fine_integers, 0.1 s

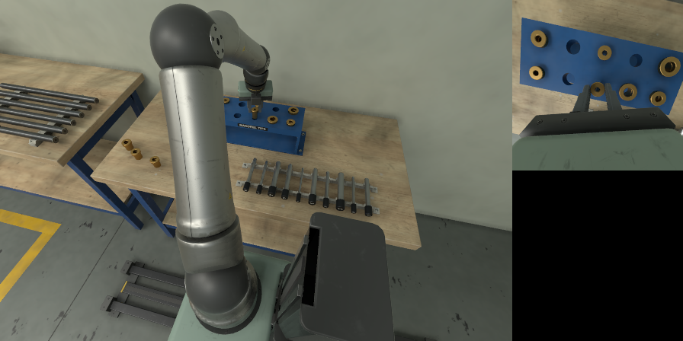R 119 -599 178, 8 -25 -96, -96 -29 -1, 27. Base. Camera -50 78 728, 14 -58 -80, -97 -24 0
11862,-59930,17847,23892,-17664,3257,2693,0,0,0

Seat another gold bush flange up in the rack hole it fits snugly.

11862,-59930,17647,23891,-17664,3254,47,1,2,0
